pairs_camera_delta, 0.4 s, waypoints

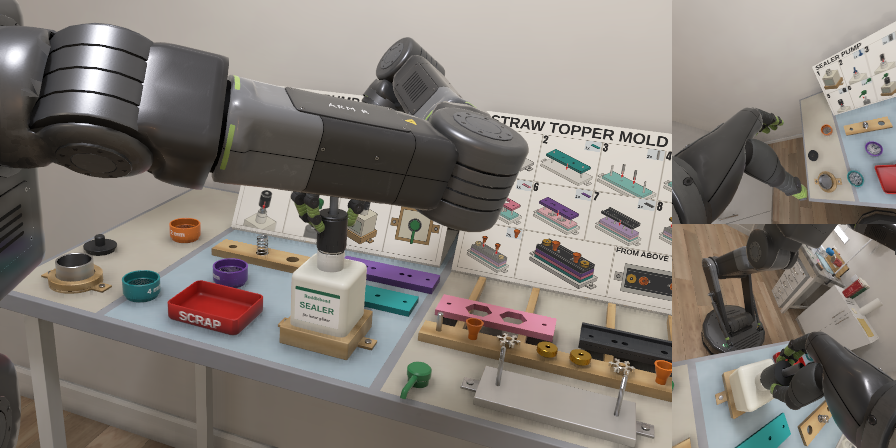R -3 -7 941, -6 93 37, -93 8 -36, 32, tips 16 24 124, 24 70 126, 6 70 125, -10 43 56, -22 42 50. L -314 -345 968, -5 93 36, -2 36 -93, 96, tips 15 12 123, 21 -106 124, 4 -106 125, -13 -107 122, -28 -104 102. Camera 516, 5 -93 -36

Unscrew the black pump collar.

R: position x=+0 y=+0 z=+1 rotation rx=+1.0 ry=-26.2 rz=-10.6 grip=-15 thumb thumb_x=+2 thumb_y=+35 thumb_z=-14 index index_x=-3 index_y=-21 index_z=-6 middle middle_x=+0 middle_y=-19 middle_z=-7 ring ring_x=+0 ring_y=+0 ring_z=+0 little little_x=+0 little_y=+0 little_z=+0 | L: position x=+0 y=+0 z=+0 rotation rx=+0.1 ry=+0.0 rz=+0.0
